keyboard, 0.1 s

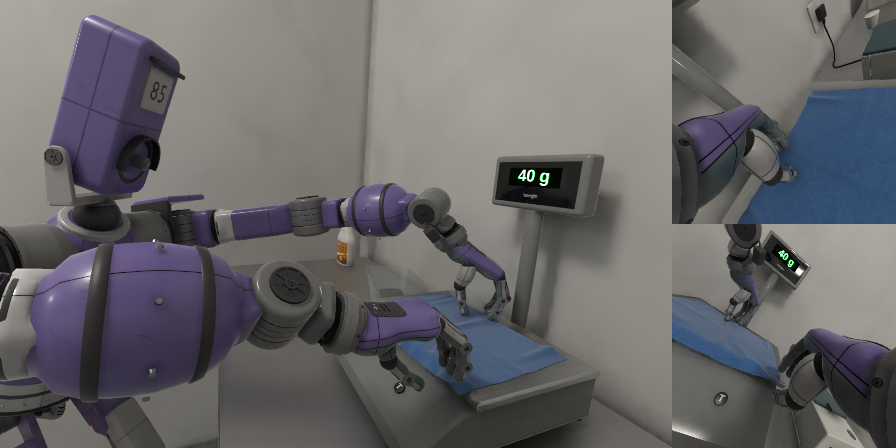R 130 245 350, 52 85 13, 82 -53 19, 28, tips 15 25 124, 21 69 126, 4 69 125, -13 69 122. L 287 259 557, 2 100 0, -97 2 24, 30, tips 15 -24 124, 21 -69 125, 4 -69 125, -12 -70 121. Camera 1290, 1 17 98, 100 -4 0

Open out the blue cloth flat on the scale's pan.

L> a1 r3
